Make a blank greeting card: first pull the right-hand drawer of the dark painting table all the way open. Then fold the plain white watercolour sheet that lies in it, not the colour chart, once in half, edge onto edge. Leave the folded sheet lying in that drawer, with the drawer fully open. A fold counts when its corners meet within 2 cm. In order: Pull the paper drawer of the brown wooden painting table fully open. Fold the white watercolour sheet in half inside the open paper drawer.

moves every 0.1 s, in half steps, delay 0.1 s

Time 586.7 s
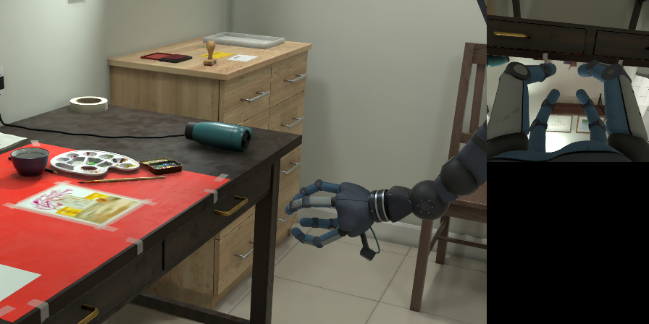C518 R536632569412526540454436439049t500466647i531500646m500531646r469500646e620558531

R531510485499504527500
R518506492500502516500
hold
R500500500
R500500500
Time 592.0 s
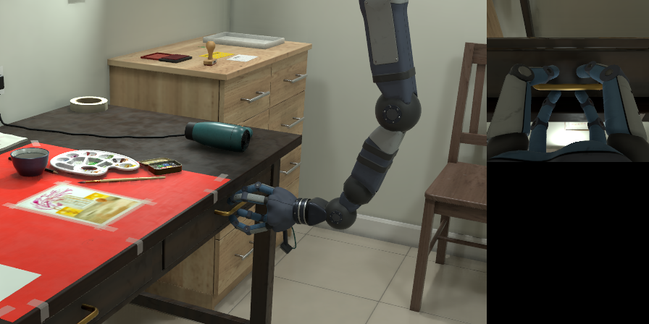C518 R504657642410514541462430440043t500471647i530500647m500529647r471500647e583586606

Rt500502500i498500500m500498500r502500500
Rt500505500i495500500m500495500r505500500
Rt500505500i495500500m500495500r505500500
Rt500505500i495500500m500494500r505500500
Rt500505500i495500500m500494500r505500500
Rt500505500i495500500m500494500r505500500
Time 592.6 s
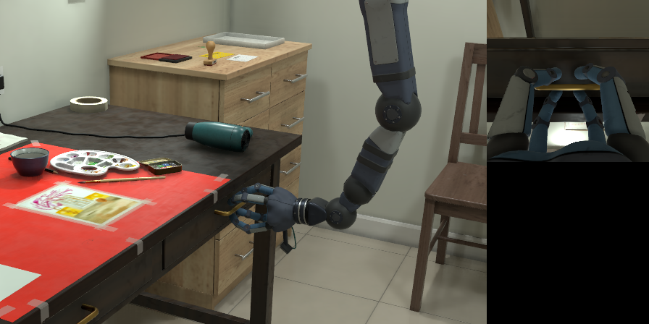C518 R504657642410514541462430440029t500477647i524500647m500523647r477500647e583586606

Rt500505500i495500500m500494500r506500500
Rt500505500i494500500m500494500r506500500
Rt500505500i494500500m500494500r506500500
Rt500505500i494500500m500494500r506500500
Rt500505500i494500500m500499500r506500500
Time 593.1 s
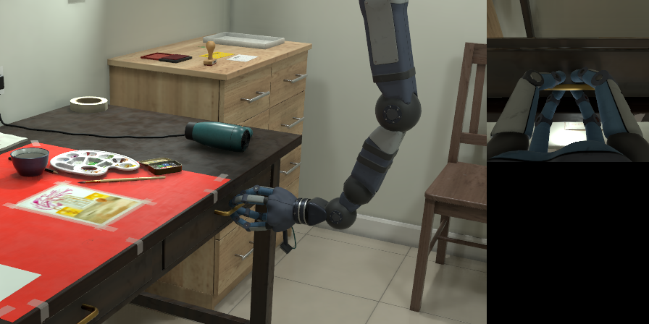C518 R504657642410514541462430440015t500485647i517500647m500516648r484500647e583586606

R500502500t500505500i494500500m500500499r501500499
Rt500501500i494500500
Ri494500499
Ri493500499
Rt500507497i491500495m501491496r510499496
Rt500517490i477500484m501476486r524499486
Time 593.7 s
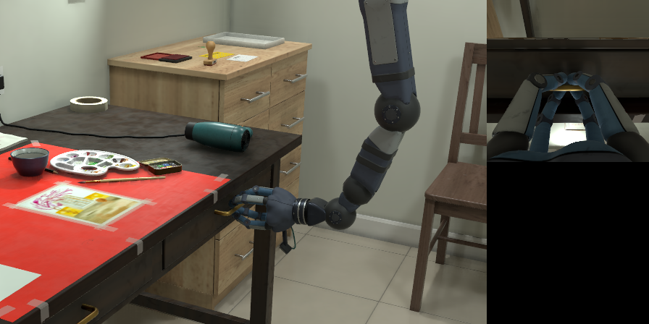C518 R504657642410514541462430440012t500488647i509500648m499516647r485501647e583586606

Rt500525483i467500472m501465475r535499475
Rt500525482i466500470m501467474r533499474
Ri467499472m500471477
Rt500522484r529500477
Rt500495502i503498502m499503503r497500503
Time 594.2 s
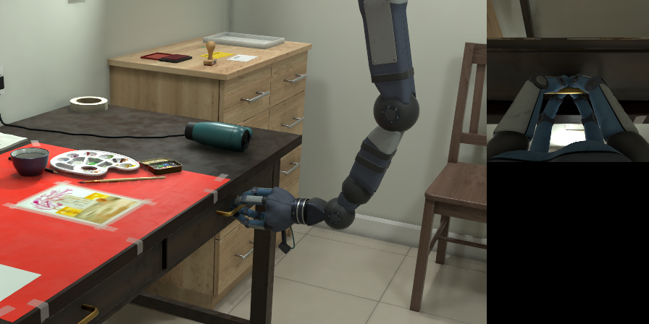C518 R503657642410514541462430440000t500493644i505502645m501507643r493500643e583586606

Rm499501503r499500503
R506500497
R512500495t500508496i487500493m500490494r510500494
R520500492t500518489i474500482m500477483r523500483
R536502483t500525482i464500470m500466472r534500471
